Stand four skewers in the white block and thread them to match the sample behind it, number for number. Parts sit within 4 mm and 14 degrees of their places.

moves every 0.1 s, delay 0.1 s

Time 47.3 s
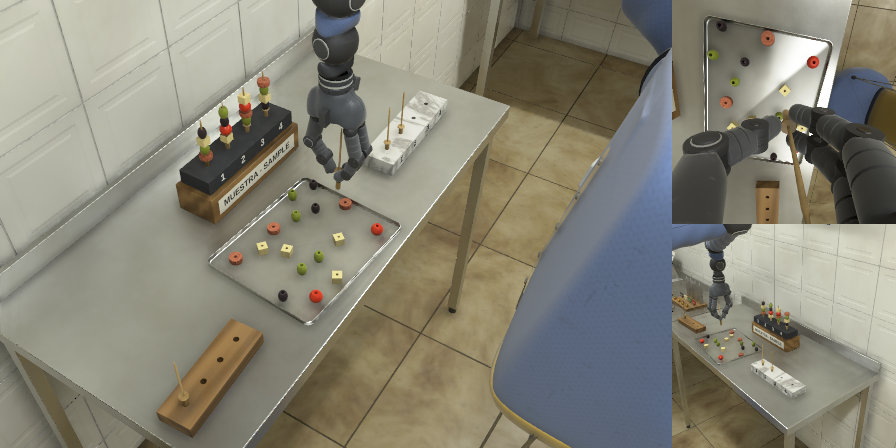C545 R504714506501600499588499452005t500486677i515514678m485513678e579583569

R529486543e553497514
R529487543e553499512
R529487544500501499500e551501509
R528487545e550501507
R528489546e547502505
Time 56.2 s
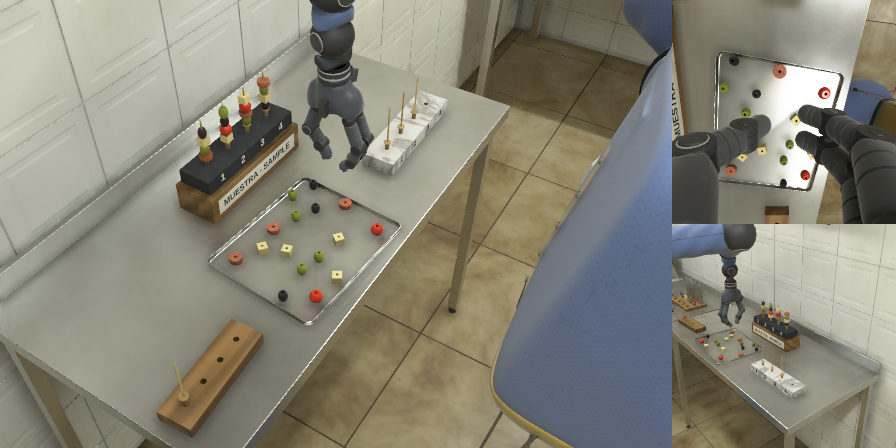C545 R503719519503600501587497451026t500475677i515524678m485524678e586595574

R473499449e452484478
R473498450499499501500e455488477
R474498450e458498478
R474499450e458503477
R473499451500500501500
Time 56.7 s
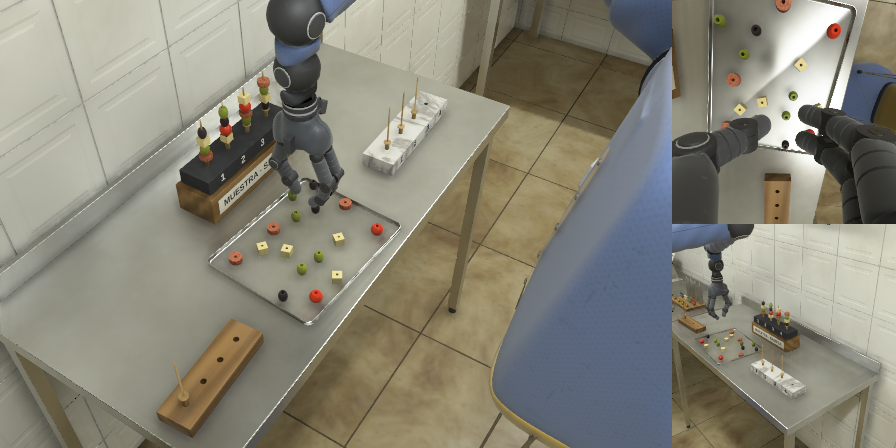C545 R489719493503600500588498452026t500475677i515524678m485524678e560590562

R473499451
R473498450
R473499450e460503469
R473499449500499501500
R473499449
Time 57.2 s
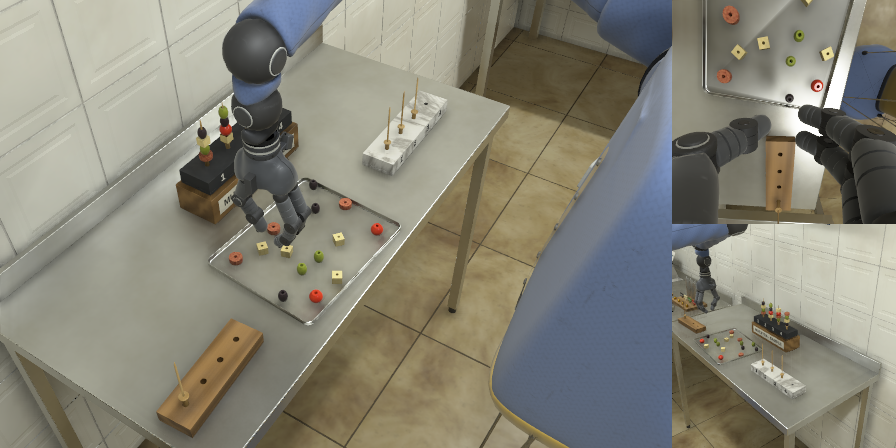C545 R475720468503600501588498452026t500475677i515524678m485524678e537592546

R474499450
R474498450
R473499450e468503463
R473500450500499502500
R473499450
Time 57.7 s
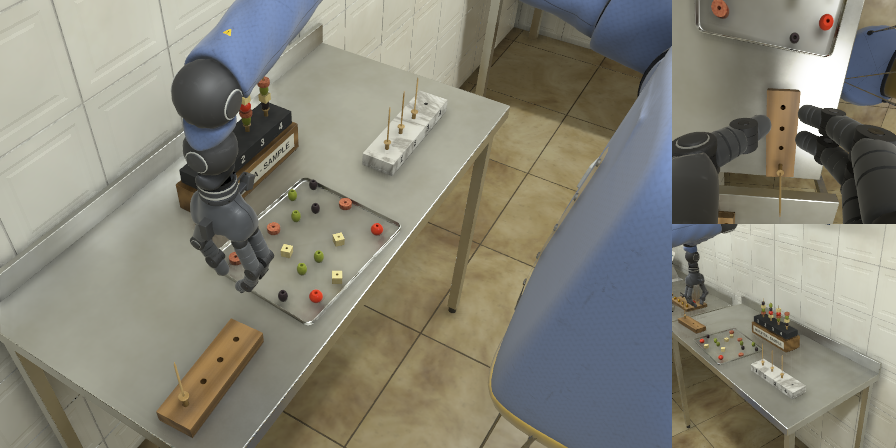C545 R462719444502600501588498453026t500475677i515524678m485524678e518594525

R474499449
R473498450
R474499451e476506458
R477499456e480503461
R480499462500499501500
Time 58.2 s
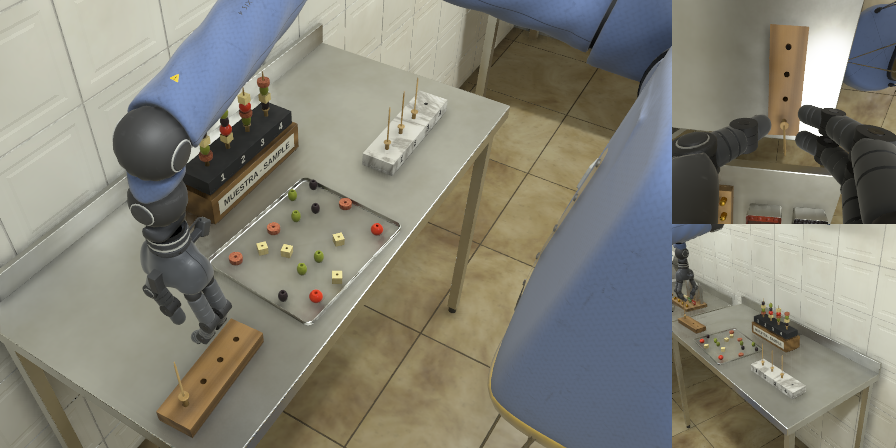C545 R447720416501600501588499453026t500475677i515524678m485524678e503596502

R485499472
R491499481
R496499491
hold
R501498500499500501500
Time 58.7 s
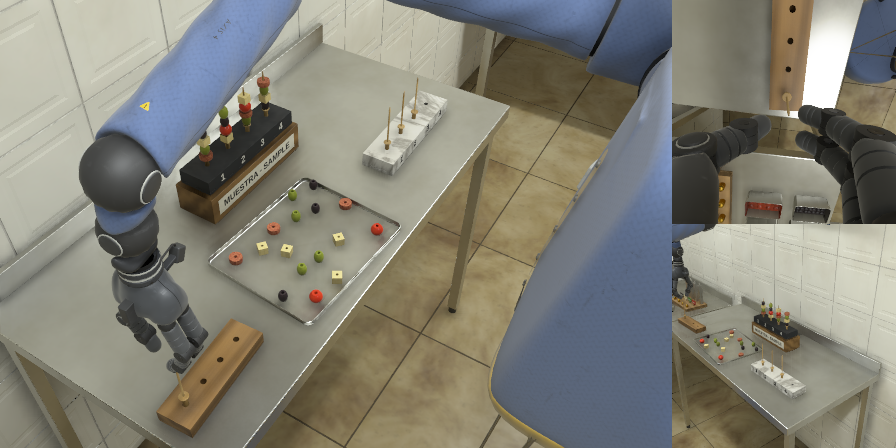C545 R441720406501600501589499454026t500475677i515524678m485524678e498597489

hold
R502499499
R501502499
R502511499
R503522499
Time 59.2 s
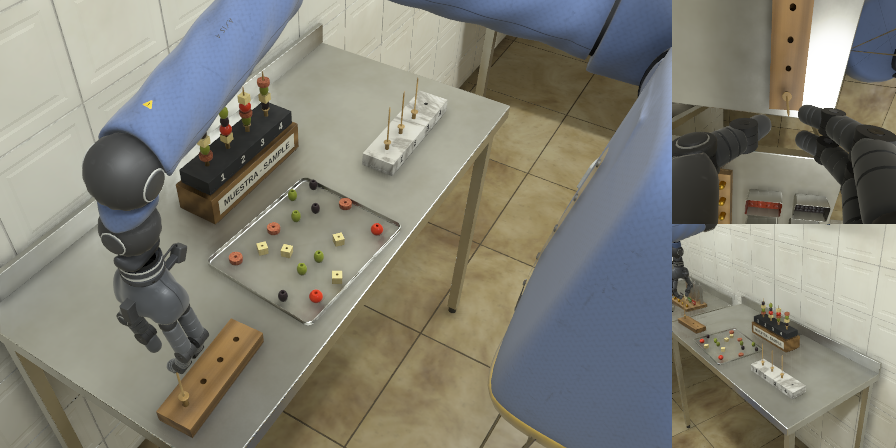C545 R441720406500600500589500454026t500475677i515524678m485524678e498598490

R503531499
R502534500
R502535499
R501534499e497521496
R501534499
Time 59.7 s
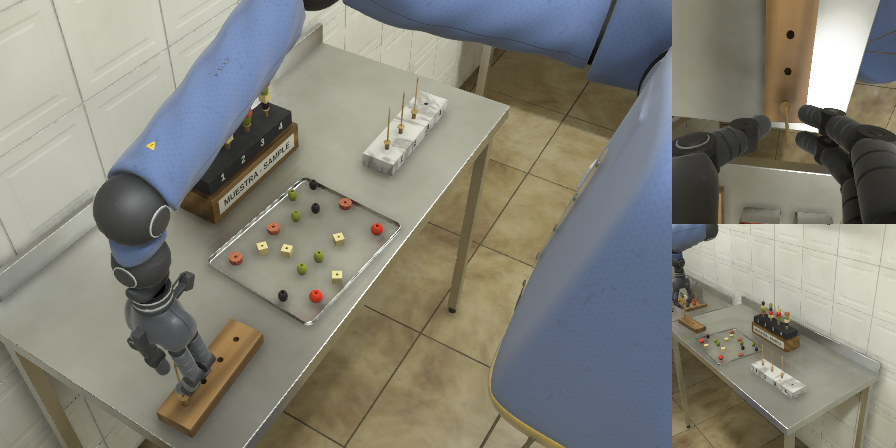C545 R442737405501600500589499454026t500475677i515524678m485524678e496608489

R501532499
R501525500
R500515500
R502507500
R502502499
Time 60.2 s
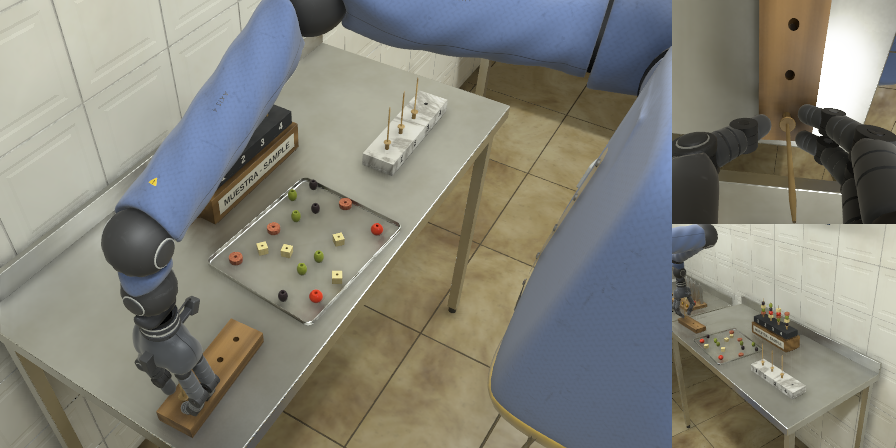C545 R442751406501600500589499454026t500475677i515524678m485524678e495618487

hold
R500499499
Rt500506500i500494500m500495500
hold
Rt500506500i500494500m500495500
Rt500506500i500494500m500495500
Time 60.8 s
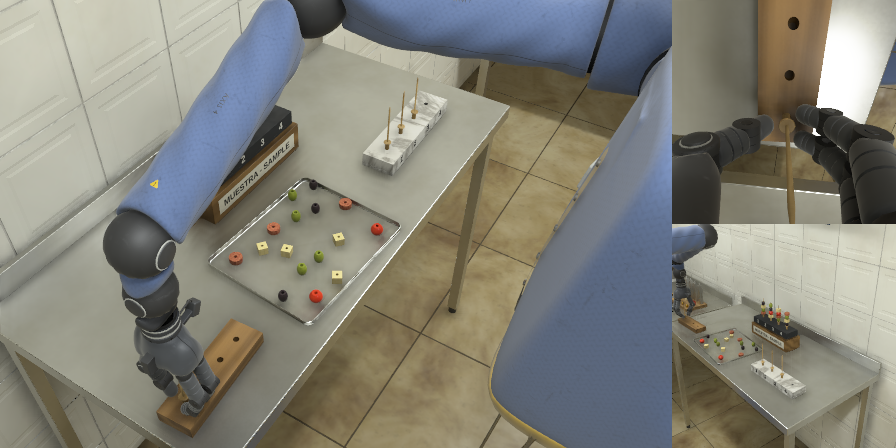C545 R442751405500600500589500454019t500479677i515520678m485521678e495618487

Rt500506500i500494500m500495500
Rt500506500i500494500m500495500
Rt500506500i500494500m500494500
Rt500503499i500498499m500498499
Rt500505497i500496498m500497498
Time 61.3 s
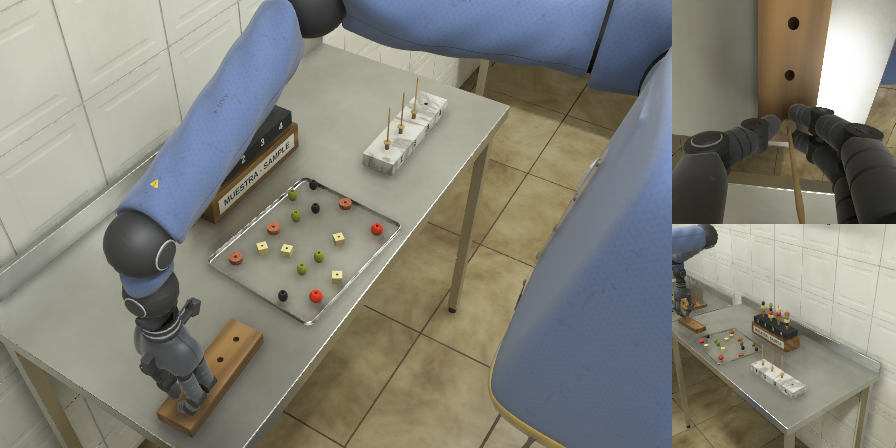C545 R442751405500600500589500454006t500486678i515514679m485515679e495618487

hold
hold
hold
hold
hold
R501499500
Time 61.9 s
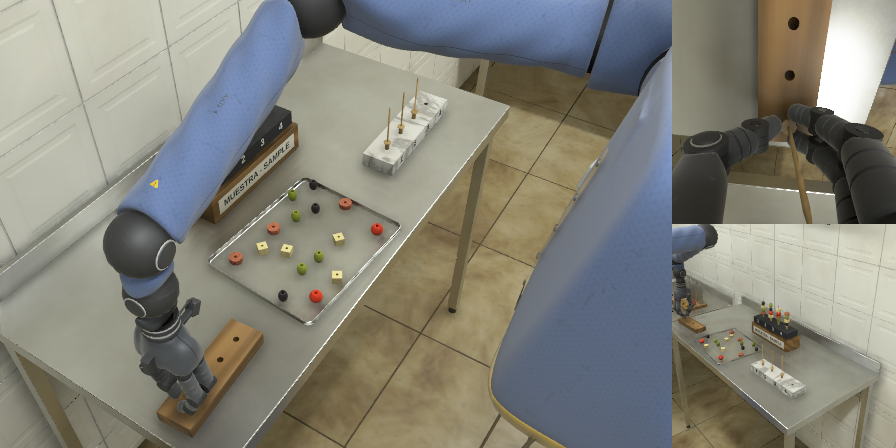C545 R442751405500600500589500454005t500486676i515513679m485515678e495618487

R501500501
hold
hold
R501499499
hold
